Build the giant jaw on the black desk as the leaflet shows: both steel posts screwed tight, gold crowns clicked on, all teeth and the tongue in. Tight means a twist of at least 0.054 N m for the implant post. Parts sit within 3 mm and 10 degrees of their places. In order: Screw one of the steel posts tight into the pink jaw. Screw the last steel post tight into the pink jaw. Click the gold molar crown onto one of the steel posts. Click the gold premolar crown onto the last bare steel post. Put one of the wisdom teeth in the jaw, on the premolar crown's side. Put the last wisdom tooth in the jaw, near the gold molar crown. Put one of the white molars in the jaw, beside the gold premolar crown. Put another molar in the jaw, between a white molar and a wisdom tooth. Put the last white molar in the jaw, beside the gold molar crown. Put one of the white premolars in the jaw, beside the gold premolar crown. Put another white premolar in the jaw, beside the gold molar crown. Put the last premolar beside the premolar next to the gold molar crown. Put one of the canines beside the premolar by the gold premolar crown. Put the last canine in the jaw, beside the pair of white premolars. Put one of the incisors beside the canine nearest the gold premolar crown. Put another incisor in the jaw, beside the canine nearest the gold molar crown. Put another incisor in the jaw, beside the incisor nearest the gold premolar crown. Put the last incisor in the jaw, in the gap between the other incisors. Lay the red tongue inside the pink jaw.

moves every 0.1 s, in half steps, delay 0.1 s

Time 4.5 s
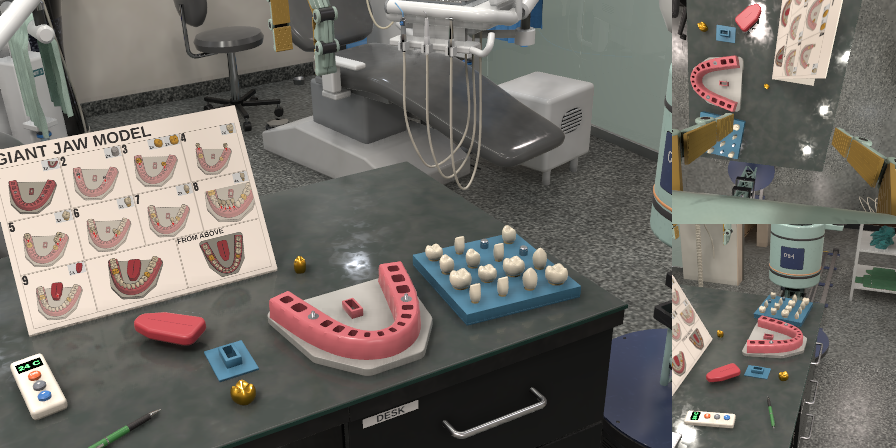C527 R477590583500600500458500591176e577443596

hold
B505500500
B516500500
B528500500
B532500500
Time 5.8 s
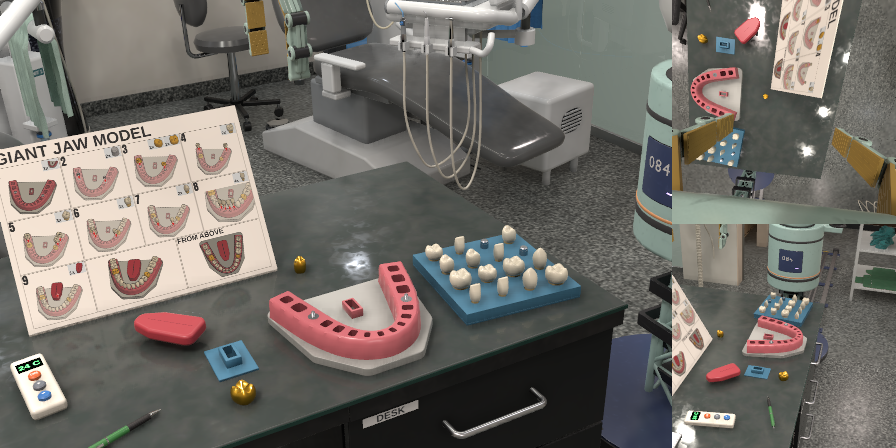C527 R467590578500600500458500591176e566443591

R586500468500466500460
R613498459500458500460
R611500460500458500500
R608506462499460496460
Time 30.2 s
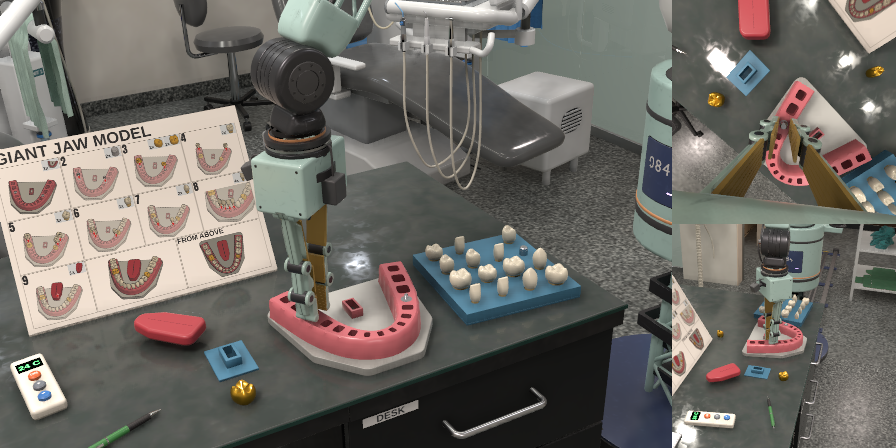C527 R478657500500600500540500591021e546484538

R500500500500418500500
R500500500500418500500
R500500500500416500500
R500500500500416500500
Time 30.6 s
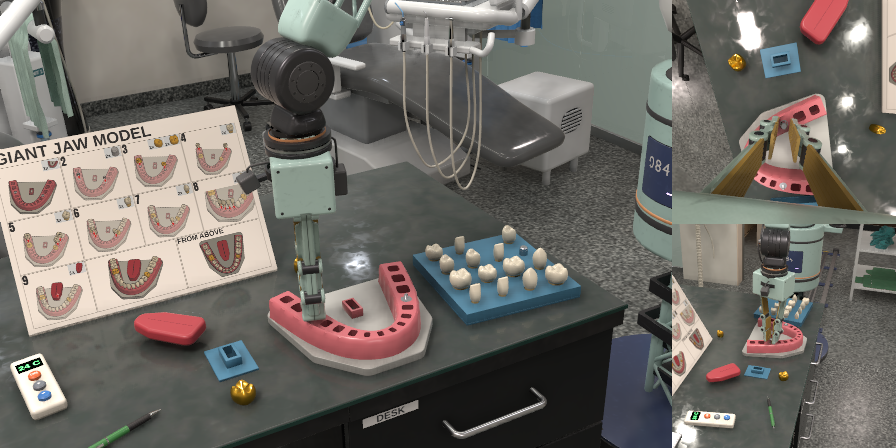C527 R478657500500600500481500598021e546484538

R500500500500416500500
R500500500500418500500
R500500500500418500500
R500500500500418500500
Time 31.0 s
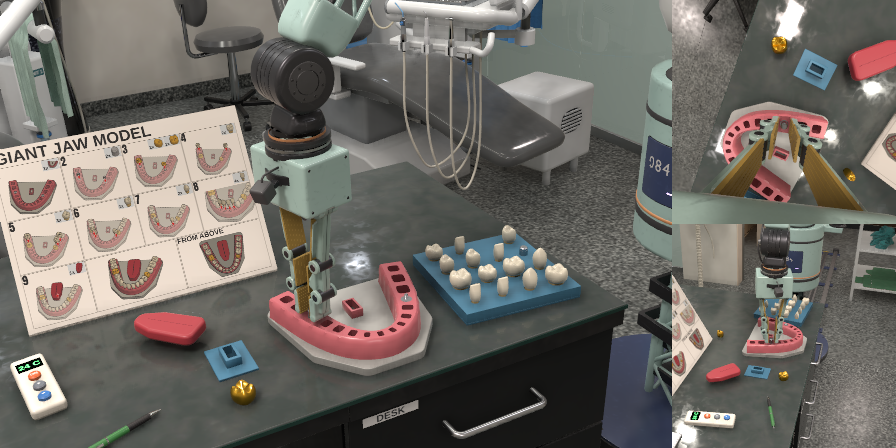C527 R478657500500600500429500570021e546484538

R500500500500416500500
R500500500500416500500
R500500500500416500500
R500500500500418500500
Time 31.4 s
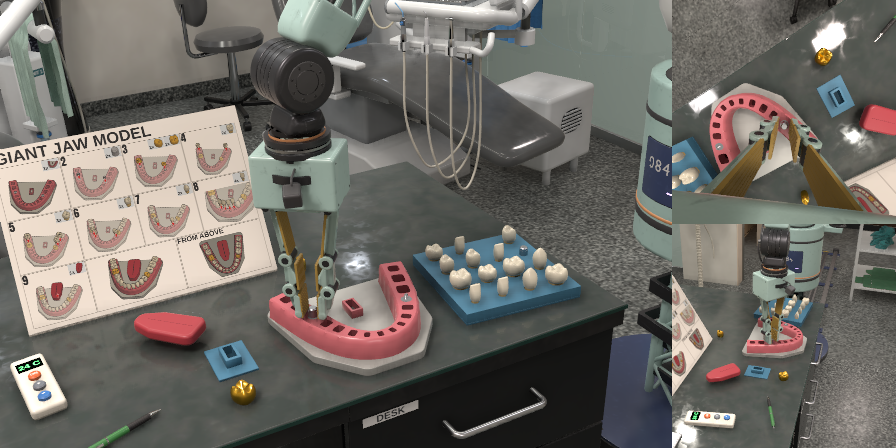C527 R478657500500600500401500517021e546484538

R500500500500418500500
R500500500500418500500
R500500500500416500500
R500500500500416500500
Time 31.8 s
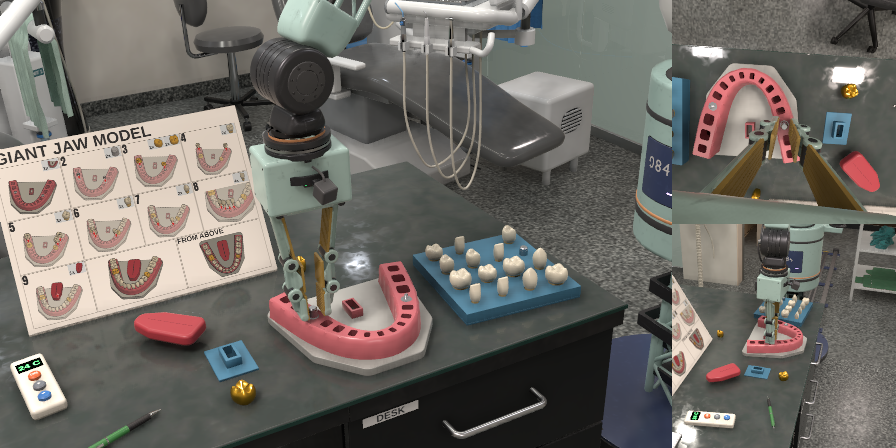C527 R478657500500600500409500458021e546484538

R500500500500418500500
R500500500500418500500
R500500500500418500500
R500500500500416500500
